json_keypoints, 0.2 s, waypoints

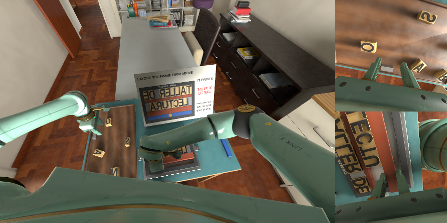R 240 69 57, 2 -4 -100, -95 -30 0, 24. L 351 388 89, 0 0 -100, -96 -30 0, 47. Base. Camera 114 10 655, 56 8 -83, 13 -99 0
{"right": {"points": [237.6, 74.1, 176.6, 260.7, 75.4, 56.8, 218.5, 62.2, 56.6]}, "left": {"points": [350.6, 387.5, 209.2, 318.7, 377.8, 89.1, 382.7, 397.7, 89.2]}, "base": [0.0, 0.0, 0.000]}

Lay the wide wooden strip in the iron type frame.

{"right": {"points": [237.1, 75.2, 162.4, 248.9, 72.8, 42.6, 229.4, 66.7, 42.5]}, "left": {"points": [349.9, 386.3, 208.6, 318.0, 377.1, 88.6, 382.0, 396.9, 88.7]}, "base": [0.3, 0.3, -0.001]}
